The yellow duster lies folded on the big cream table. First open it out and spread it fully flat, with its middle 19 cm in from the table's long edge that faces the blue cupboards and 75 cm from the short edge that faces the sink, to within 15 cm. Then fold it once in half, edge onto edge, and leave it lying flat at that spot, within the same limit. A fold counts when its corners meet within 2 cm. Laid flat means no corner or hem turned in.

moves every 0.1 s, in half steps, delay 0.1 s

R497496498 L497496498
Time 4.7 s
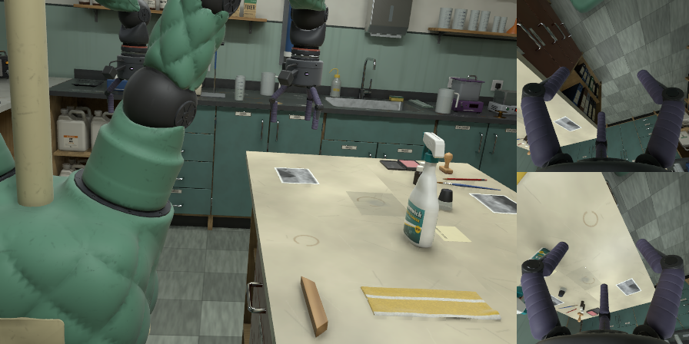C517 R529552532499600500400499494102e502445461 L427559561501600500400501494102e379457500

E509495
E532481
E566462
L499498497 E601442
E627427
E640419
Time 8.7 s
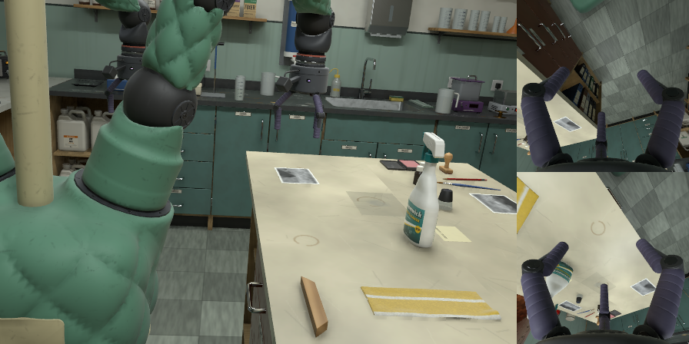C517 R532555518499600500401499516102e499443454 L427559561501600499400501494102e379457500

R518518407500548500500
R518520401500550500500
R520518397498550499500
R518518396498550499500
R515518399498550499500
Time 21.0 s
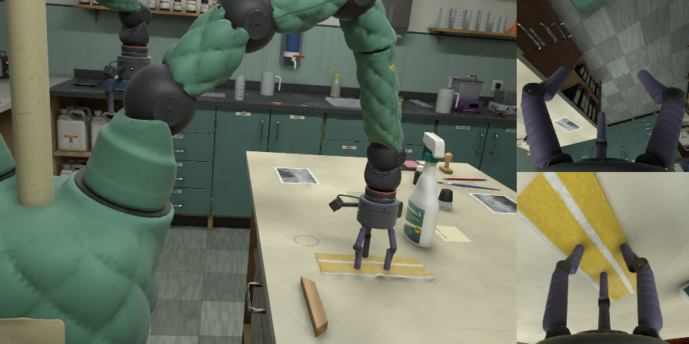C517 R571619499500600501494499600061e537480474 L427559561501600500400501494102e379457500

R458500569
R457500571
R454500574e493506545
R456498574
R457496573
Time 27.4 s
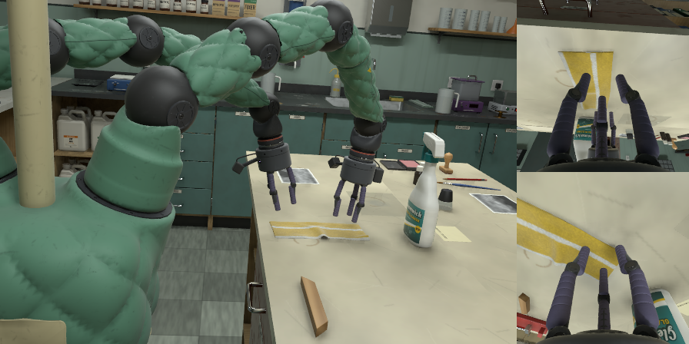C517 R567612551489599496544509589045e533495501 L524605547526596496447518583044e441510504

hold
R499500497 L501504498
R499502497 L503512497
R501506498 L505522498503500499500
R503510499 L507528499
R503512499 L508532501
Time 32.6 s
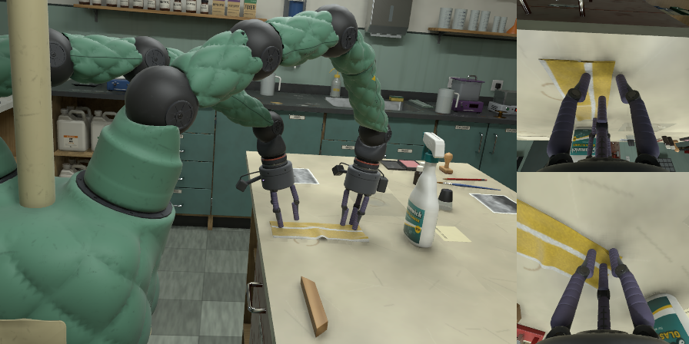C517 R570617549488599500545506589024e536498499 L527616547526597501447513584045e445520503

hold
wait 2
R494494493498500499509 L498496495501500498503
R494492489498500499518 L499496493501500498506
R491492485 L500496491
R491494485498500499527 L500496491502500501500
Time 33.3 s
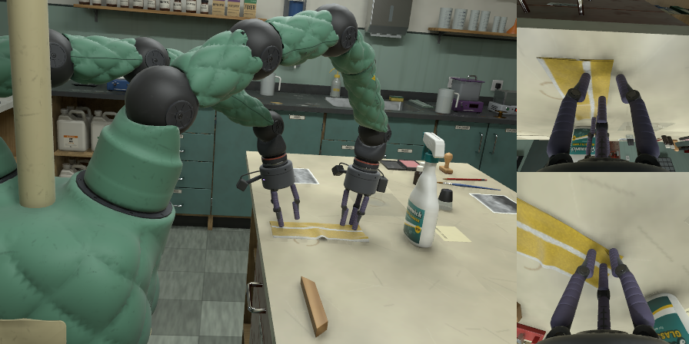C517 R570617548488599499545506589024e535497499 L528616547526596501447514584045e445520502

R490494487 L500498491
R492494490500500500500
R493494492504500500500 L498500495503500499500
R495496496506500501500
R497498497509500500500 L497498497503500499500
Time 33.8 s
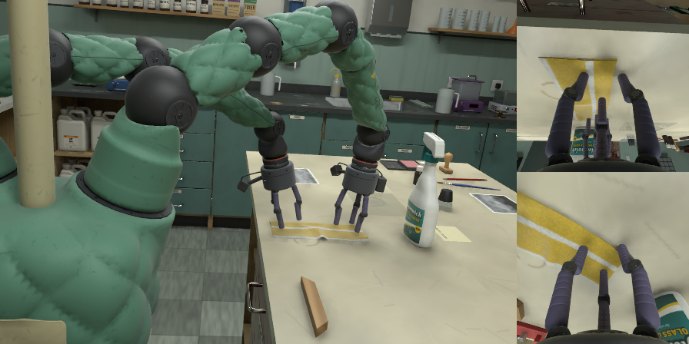C517 R568617546488599499545506589051e535495497 L528616547526597502447512584051e445520502

R499498497509500500500
L496498498502500501500
hold
hold
hold
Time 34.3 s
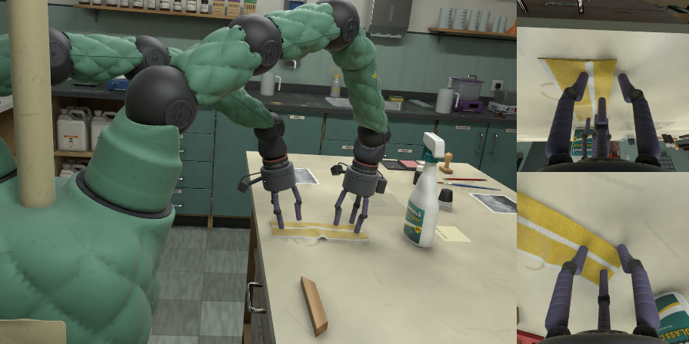C517 R568617546488599504545502589051e536494496 L528616547526597503447511584051e445520502

hold
R500498496502500501496 L496498494501500498496
R501500494502500501492 L497498492501500498492
R501500492 L495498491
R499498493500500500488 L495498491502500501493
R501498494 L495500491
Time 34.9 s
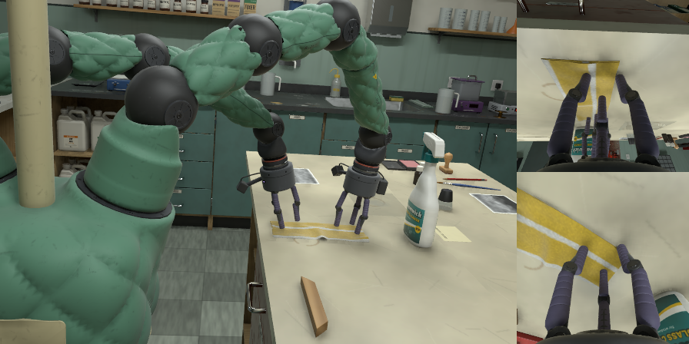C517 R569617546488599504545502589037e536495496 L528616546526596503447512584038e445518502

R499498493500500500497 L495500491502500501497
R501498494 L493500490
R501498492503500499497 L493500490503500499496
R501498492 L493500490
R501498492 L495500491
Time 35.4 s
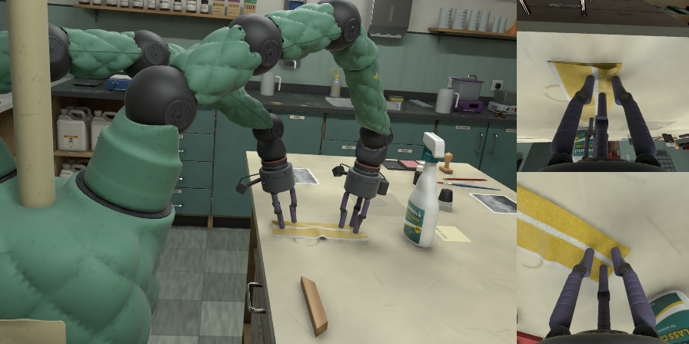C517 R569617545488599505545501589031e536494495 L527617545526596504447511584031e445517501

hold
hold
hold
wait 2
R496498500502500501509 L495500496500500500497
R493498506502500501518 L495500496502500501493
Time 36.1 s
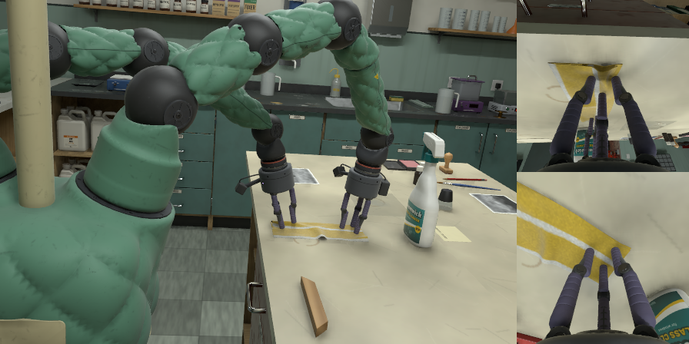C517 R570617544488599505545501589031e536494495 L527617544526596505447510584030e445516501

R490498507500500500500 L496500494
R489498510498498499525 L494500493502500501490
R490498508 L495502491
R490498508497500501500 L496500494503500499497
R493498506497500501500 L497500492
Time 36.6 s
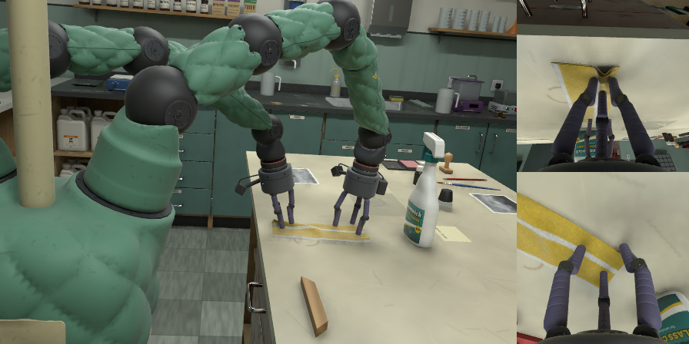C517 R568618546489599504544501590058e536494496 L527617544526597505447509584020e445515500

R496498505497500501500 L496500494
R497498501496500500500
hold
R496498498
hold
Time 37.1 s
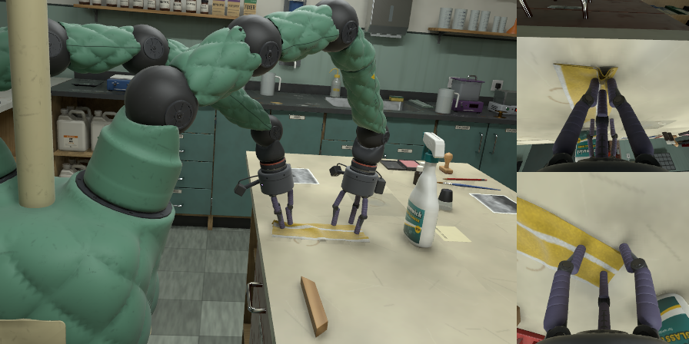C517 R568618547488599501545504589058e535495497 L526617543526596506447509584016e445514500

hold
R499496497500500500496 L498498495502500501500
R500496496500500500492 L498498495504500500500
L497498497506500501500
R502496495500500500489 L497498497506500501500
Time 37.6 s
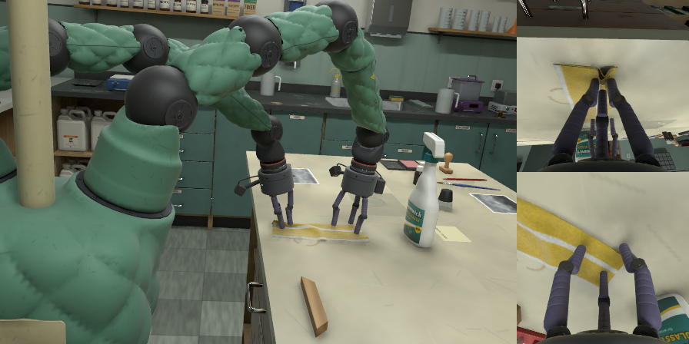C517 R568618547488599501545504589049e535495497 L527617543526596508447508584016e445514500

R502498495 L495498496506500501500
R503498493502500501496 L495500496506500501500
R501498492 L495500496506500501500
R501498492502500501496 L497500497506502501500
R501498492 L497500497506500501500
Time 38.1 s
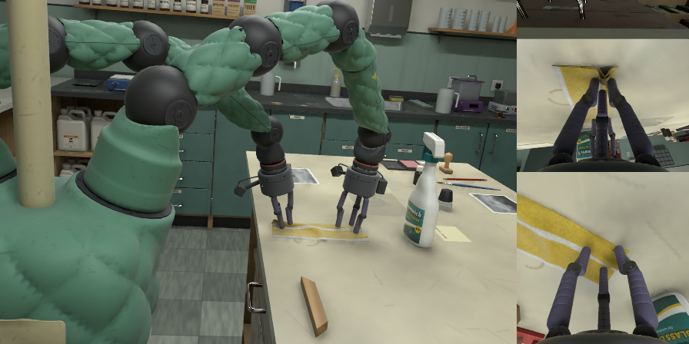C517 R569617546488599502544504589037e536495497 L526617543525596512447504585016e445512499

R501500494 L496500498506500501500
R501500494
hold
hold
hold
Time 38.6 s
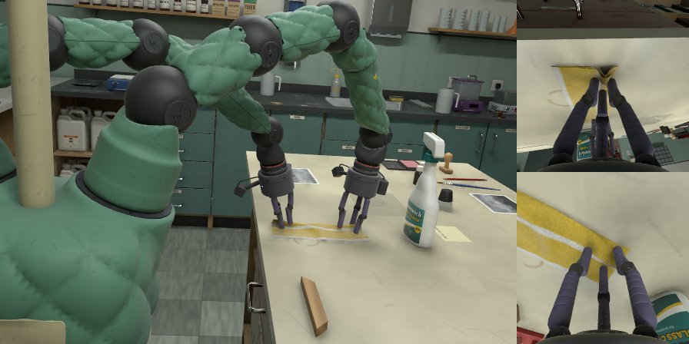C517 R569618545488599502544504589037e536496496 L526617543525596514447502585016e445512498

R500498496501500498496 L496502498495500502500
R501498494503500499492 L496502498488500503500
R501500492 L496504498480500504500
R503500493502500501490 L496502498480500504508
R501498494502500501496 L498500499484500506500
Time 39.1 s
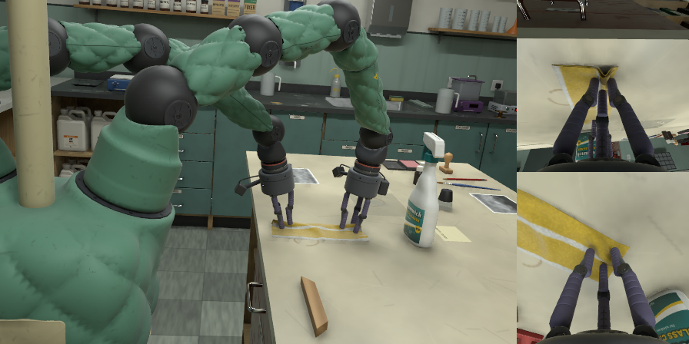C517 R570618545488599503545503589028e536495496 L526617543523597506447507584016e446515500

R501500492502500501494 L499498502489500506515
R501500492504500500500 L500498504495500506500
R501500492504500500496 L500500504498500505511
R500500489504500500500 L501498507499500506500
R500500491504500500500 L503498508499500506505
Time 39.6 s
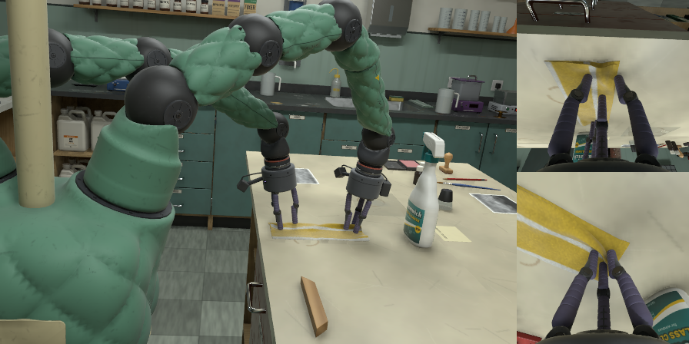C517 R570618544488599505545501590017e537495495 L527617544519598501446509584039e447521500

R500500491 L503498508
L503498508502500501506
L503496508
L501496507503500499500
hold
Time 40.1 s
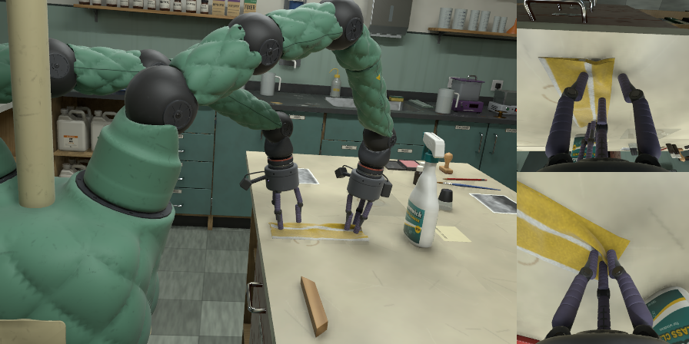C517 R571618543489599506545500590016e537494494 L528617546518598502446508584052e448527500

hold
L498498499
hold
hold
hold
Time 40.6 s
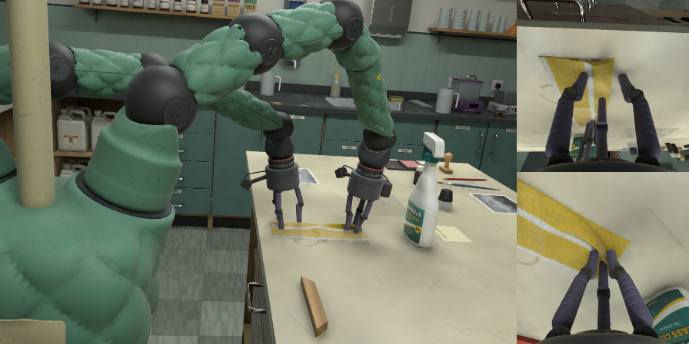C517 R571618543489599506545500590016e537494494 L528617547518598502446508584052e448528500

hold
R497500497502500501497 L495498496502500501495
R498500495502500501493 L494498493502500501491
R497500492 L495498491
R500500491502500501496 L496500489501500498487
R500500491 L495500491
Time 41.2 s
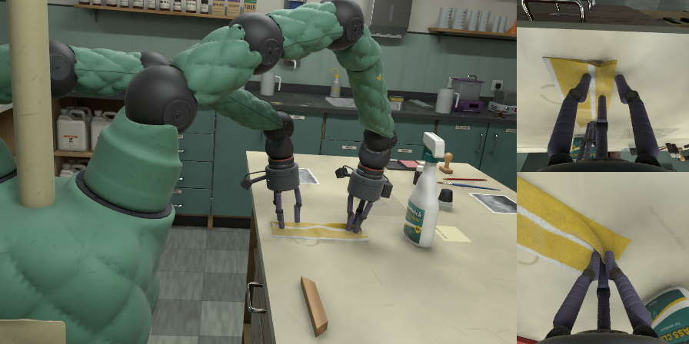C517 R571618542488599507545499590006e537494493 L528617546517598502446507584039e448526500

R501498492500500500495 L493500490501500498495
L492500490502500501500
L493500490502500501497
L494500489504500502500
L494500489
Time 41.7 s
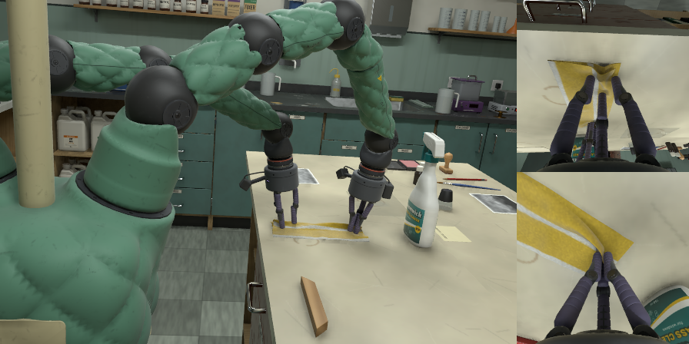C517 R571618542488599507545499590004e537494493 L527617545517598503446507584030e448524499

hold
hold
hold
hold
hold
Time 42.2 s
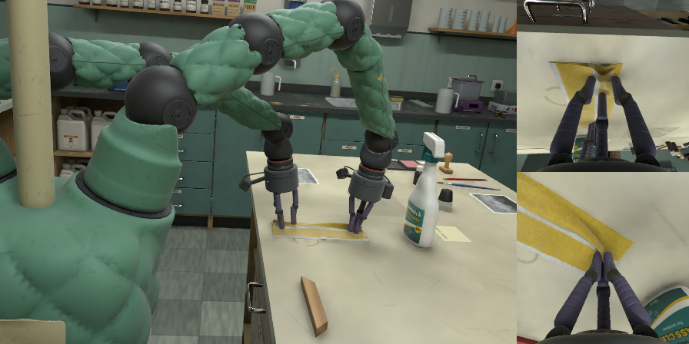C517 R571618542488599507545499590004e537494493 L527617544517598504446506584030e448522499

hold
L496500494503500499497
L496498494504500500493
L495500491507500499500
L495500491509500500490
L495500491509500500500
L494500493508500501497
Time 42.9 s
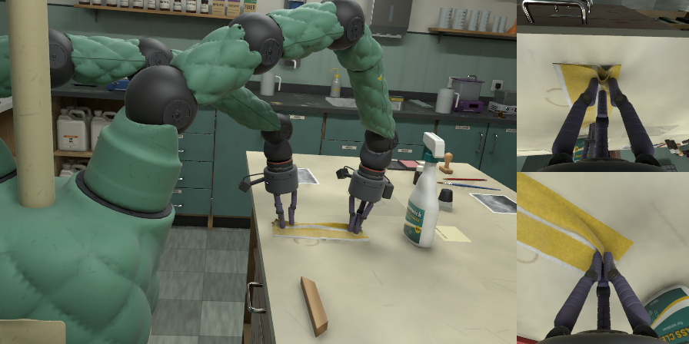C517 R571618541488599507545499589004e537494493 L527617544517598508446503584020e448519498

L493500492506500501500
L493500492506500501500
hold
hold
hold
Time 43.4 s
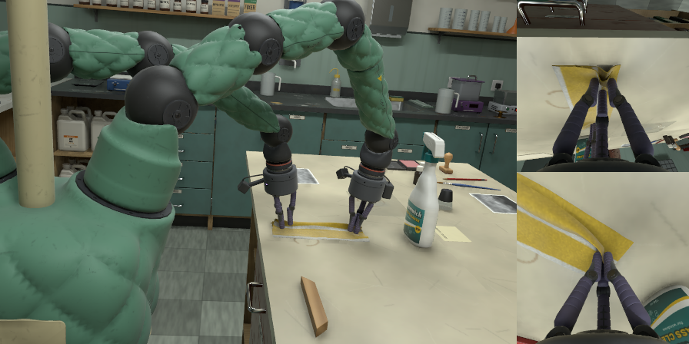C517 R571618541488599507545499590004e537494493 L527617543517598512446499584016e448517497

hold
L495500496500500500496
L494500493500500500493
L494498493
L495498491
L495496491500500500497
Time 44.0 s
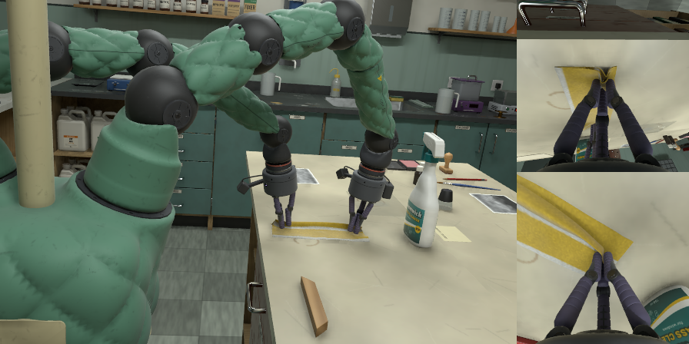C517 R571618542488599507545499590004e537494493 L526617542517598512446499584010e448516497

L495494491500500500495
L496492494
hold
hold
L497494497500500500490
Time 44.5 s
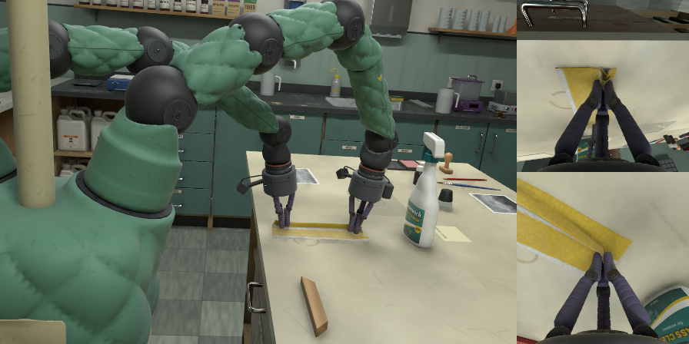C517 R571618542488599507545499590004e537494493 L526617541517598512446499584005e448515497

hold
L496496498
hold
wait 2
R500492496 L498490495
R501484494 L498484490
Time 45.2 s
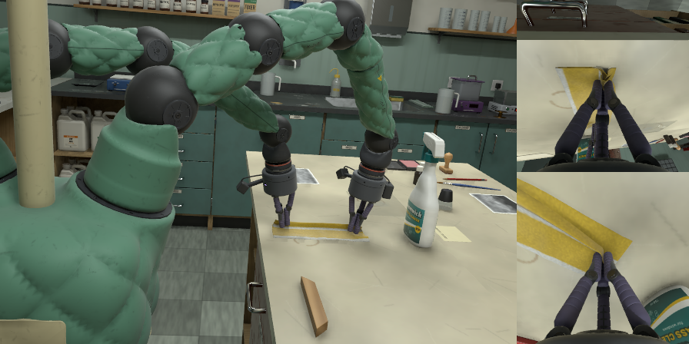C517 R571618542488599507545499590004e537494493 L526617541517598512446499584005e448515497

R500474491 L498476486
R500464491 L496472485
R500460491 L496468485
R500460491 L496468485
R500466491 L498472486
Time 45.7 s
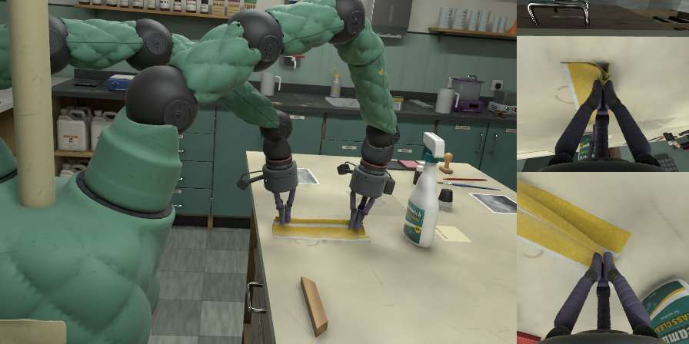C517 R571613540488599507545499590004e536490491 L526612539517598512446499584005e447510496

R501470492 L498476486
R501478494
R500486496
hold
hold
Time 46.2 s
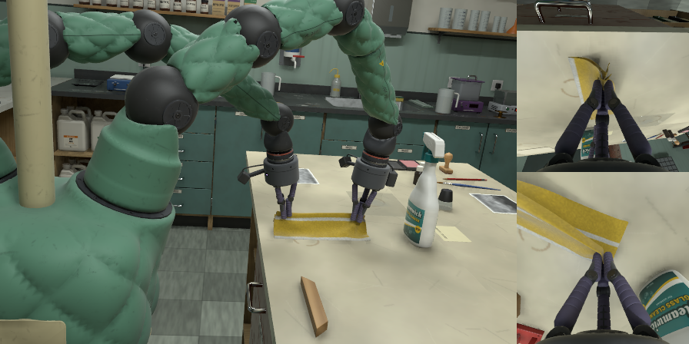C517 R571609539488599507544499590004e536487490 L526609538517598512446499584005e447508495

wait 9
L497496497502500501515
L497496497502500501506
hold
L497496497500500500500
hold
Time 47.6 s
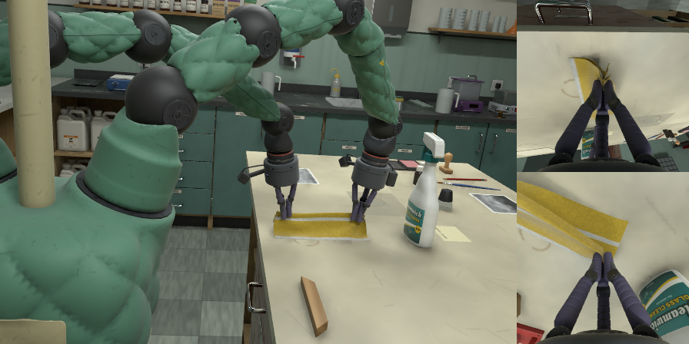C517 R572609539488599507545499590004e535487490 L526609538517598512446499584011e447508494

hold
hold
L496496498
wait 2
L497496497500500500494
L497496497500500500494
L497496497500500500494
hold
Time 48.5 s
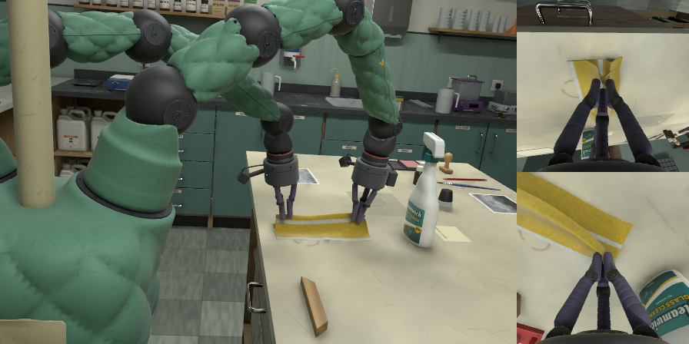C517 R572609539488599507545499590004e535487490 L526609538517598512446499584011e447507494

hold
hold
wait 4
L498496499500500500490
hold
hold
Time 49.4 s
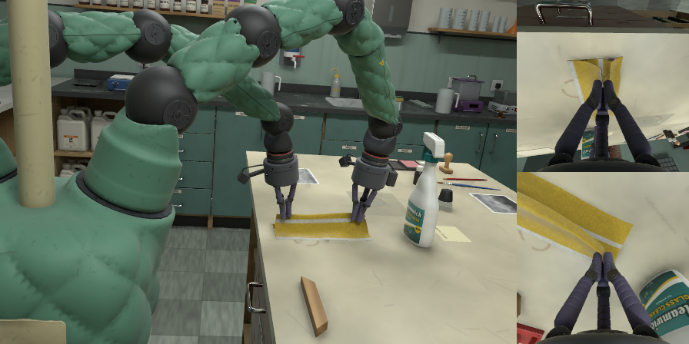C517 R572609539488599507545499590004e535487490 L526609538517598512446499584005e447508495

hold
L497496497
hold
hold
hold
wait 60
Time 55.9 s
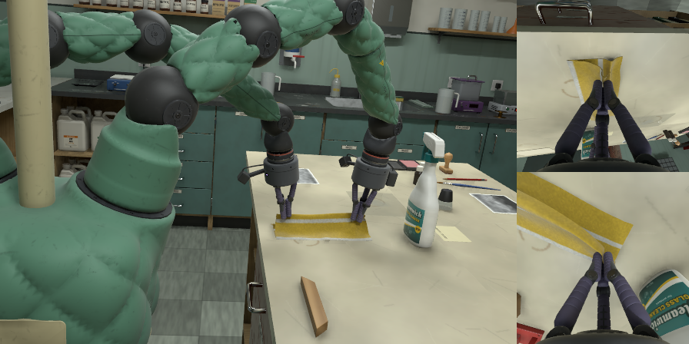C517 R572609539488599507545499590004e535487490 L526609538517598512446499584004e447508495

hold
R499494497
R498488495 L497488497
R498480490 L497478492
R498470486 L499468488499500497500
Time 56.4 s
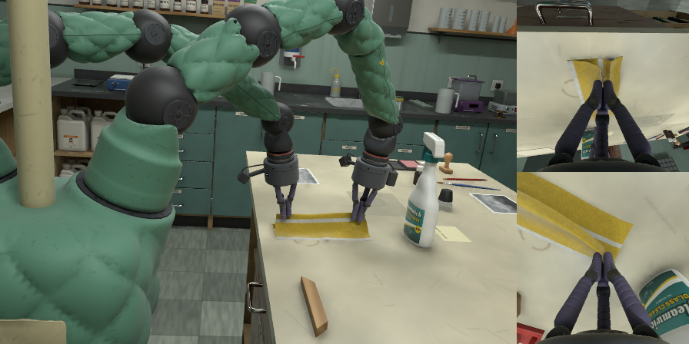C517 R572608539488599507545499590004e535486489 L526608537517598512446499584004e447507494

R497462481 L498462484
R496456479499500497500 L500454480
R497450477 L500450476498500499500
R496446470 L500444471497500497500
R498444464498500499500 L499442467
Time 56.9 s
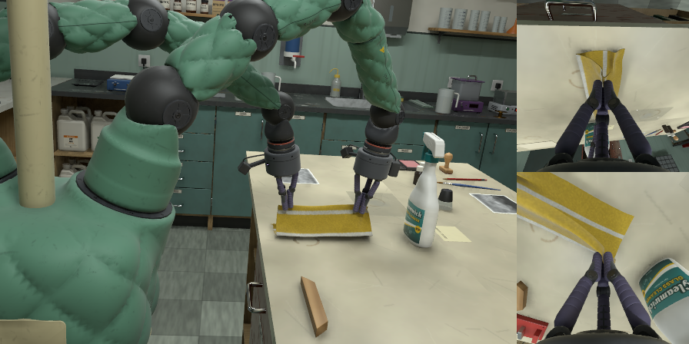C517 R572600535489599507545499590004e533480486 L526600534518598511446500584004e445500492

R499442458498500499500 L498440460497500497500
R500442456 L496440455
R499442453499500497500 L496442450496500498500e495448478
R498442451 L496444446497502497500
R499444449497500497500 L498444446497502497500
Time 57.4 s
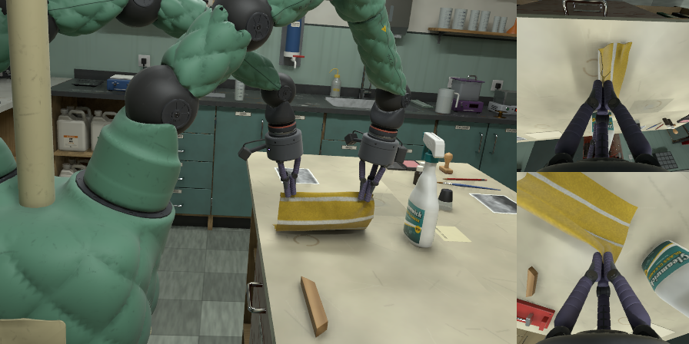C517 R572589527491599506545499589004e529470479 L527589525520598509446503584004e443488488

R500446447 L500444447497500497500
R501450448 L501446448496500498500
R502450451499500497500 L502448451496500498500
R500456452 L502452452497500497500
R499458453 L501458454497500497500
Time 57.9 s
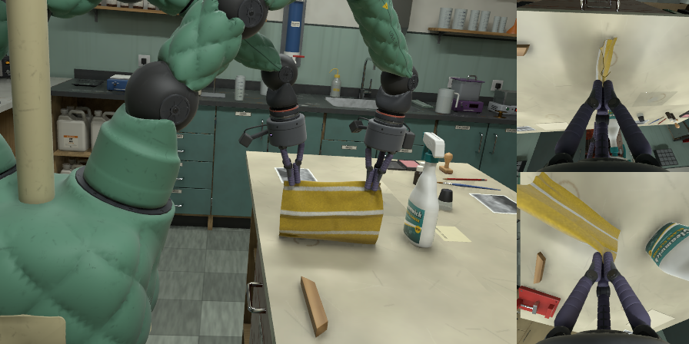C517 R573580517492600505545499589004e525462472 L527579515522597508446506584004e441479482

R499460458498500499500 L501460459
R499464462 L499464462
R499470467498500499500 L499468467498502499500
R500474471 L498474475
L497484483498500499500
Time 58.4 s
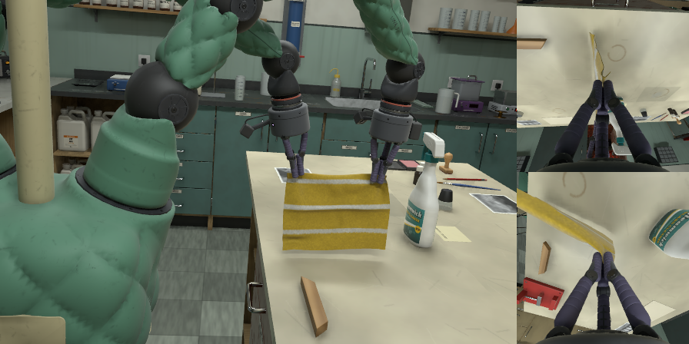C517 R573574510493600504545499589004e522458468 L528572508523597506447507584004e439474478

L496490489
hold
R499496497
hold
hold
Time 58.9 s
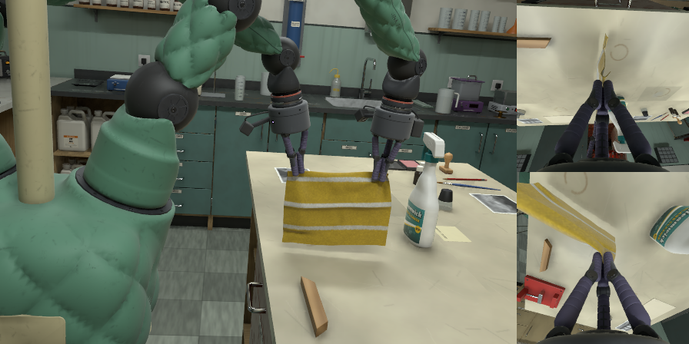C517 R573573509493600504545500589004e521457467 L528572507523597506446508584004e439473477

hold
hold
hold
hold
hold
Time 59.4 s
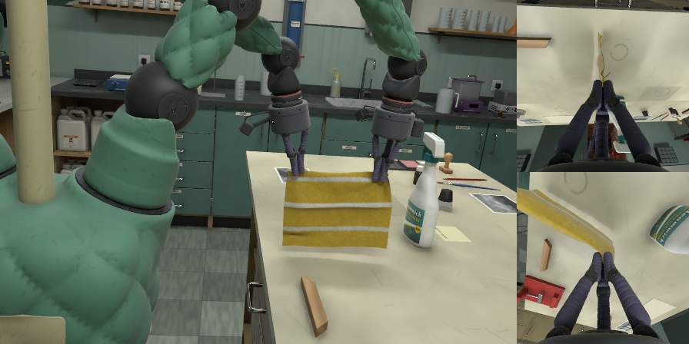C517 R573573509493600504545499589004e521457467 L528572507523597506446508584004e439473477

hold
hold
hold
hold
hold
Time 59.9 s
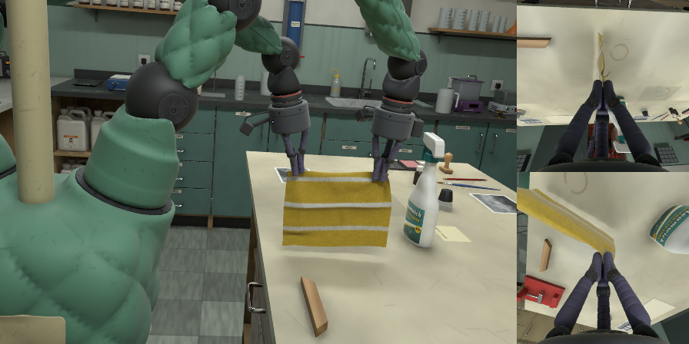C517 R573573509493600504545499589004e521457467 L528572507523597506446508584004e439473477

hold
hold
hold
hold
hold
